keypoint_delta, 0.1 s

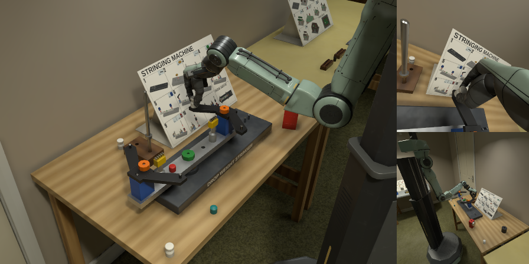R -10 702 1140, -2 100 3, -47 -3 88, 3, tips 20 41 148, 21 71 149, 9 54 76, -14 51 68. Base. Camera 895, 0 59 81, 100 -1 0

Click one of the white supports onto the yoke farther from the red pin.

R501503502498500504502500496t503524491i504477491m500500500r500500500 B500500500
